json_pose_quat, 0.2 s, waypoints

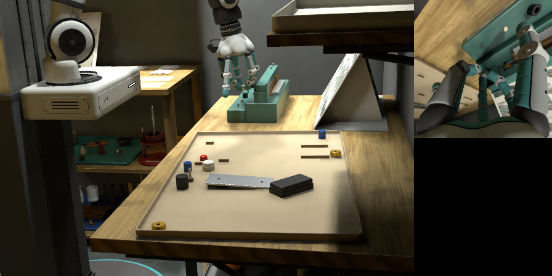R 464 240 107, 18 0 -98, 98 1 18, 14, tips 0 -12 145, 89 -29 145, 10 14 146, -10 13 146, -100 -33 140. Base. Camera 762 -1355 438, -24 93 -29, 97 23 -6
{"arm": {"position": [0.464, 0.240, 0.107], "rotation": [0.063, 0.700, 0.708, 0.065], "gripper": 0.014, "thumb": [0.000, -0.012, 0.145], "index": [0.089, -0.029, 0.145], "middle": [0.010, 0.014, 0.146], "ring": [-0.010, 0.013, 0.146], "little": [-0.100, -0.033, 0.140]}, "base": [0.000, 0.000, 0.000]}

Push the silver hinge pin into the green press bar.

{"arm": {"thumb": [0.000, -0.011, 0.145], "middle": [0.009, 0.013, 0.146], "ring": [-0.010, 0.014, 0.146], "little": [-0.101, -0.033, 0.140]}}
